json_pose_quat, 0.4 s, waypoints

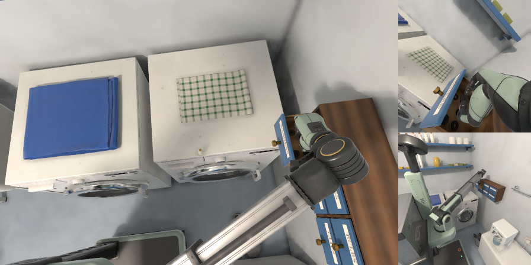R 767 498 345, 14 0 -99, 0 100 0, 8, tips 18 30 107, 18 62 108, 6 45 65, -10 42 57. Camera 495 321 1034, -2 32 -95, 99 -11 -6
{"arm": {"position": [0.767, 0.498, 0.345], "rotation": [0.070, -0.001, 0.998, -0.002], "gripper": 0.008, "thumb": [0.018, 0.030, 0.107], "index": [0.018, 0.062, 0.108], "middle": [0.006, 0.045, 0.065], "ring": [-0.010, 0.042, 0.057]}}

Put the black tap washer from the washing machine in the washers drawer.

{"arm": {"position": [0.772, 0.498, 0.291], "rotation": [0.069, 0.003, 0.998, 0.000], "gripper": 0.000, "thumb": [0.018, 0.033, 0.105], "index": [0.019, 0.059, 0.106], "ring": [-0.010, 0.041, 0.058]}}
